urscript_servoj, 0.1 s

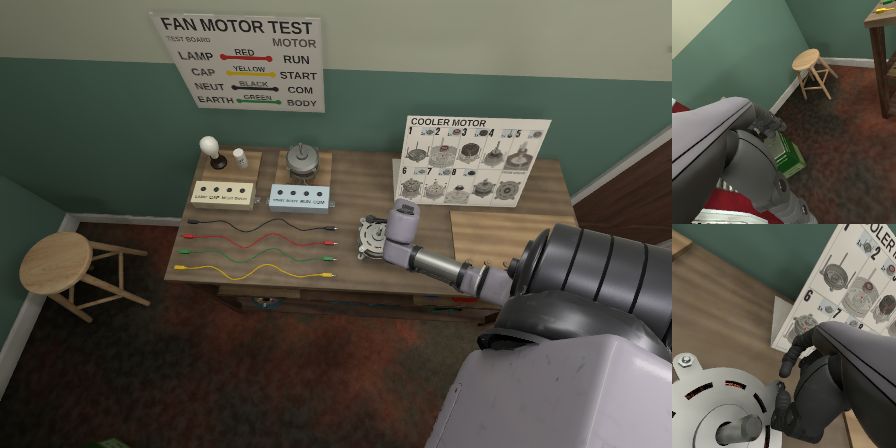R joints -24 21 91 -19 -66 96, 263 -502 76, -1 0 -100, 19 -98 0, 7, tips 15 31 108, 22 60 109, 5 44 66, -12 42 58, -28 39 53. L joints -52 49 123 -4 -37 59, 265 414 198, 0 0 -100, -99 -14 0, 96, tips 15 12 123, 26 -105 124, 5 -106 125, -16 -106 122, -40 -102 103. Torso joints 662. Base. Head -57 65. Camera 193 -51 953, 23 -35 -91, -84 -54 0
servoj([-0.4130, 0.3673, 1.5942, -0.3375, -1.1549, 1.6680]) # right
rq_move(237) # right
set_thumb([0.015, 0.031, 0.108]) # right
set_index([0.022, 0.060, 0.109]) # right
set_middle([0.005, 0.044, 0.066]) # right
set_ring([-0.012, 0.042, 0.058]) # right
set_little([-0.028, 0.039, 0.053]) # right
servoj([-0.9125, 0.8595, 2.1423, -0.0633, -0.6494, 1.0225]) # left
rq_move(0) # left
set_thumb([0.015, 0.012, 0.123]) # left
set_index([0.026, -0.105, 0.124]) # left
set_middle([0.005, -0.106, 0.125]) # left
set_ring([-0.016, -0.106, 0.122]) # left
set_little([-0.040, -0.102, 0.103]) # left
set_torso([0.662])
set_base([0.000, 0.000, 0.0000])
set_head([-0.9953, 1.1344])

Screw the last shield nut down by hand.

servoj([-0.5472, 0.4790, 1.6193, -0.2602, -0.7622, 1.3402]) # right
rq_move(235) # right
set_thumb([0.015, 0.030, 0.108]) # right
set_index([0.023, 0.062, 0.109]) # right
set_middle([0.005, 0.044, 0.072]) # right
set_ring([-0.012, 0.041, 0.063]) # right
set_little([-0.027, 0.038, 0.057]) # right
servoj([-0.9107, 0.8566, 2.1422, -0.0639, -0.6506, 1.0197]) # left
set_base([0.000, 0.000, -0.0001])
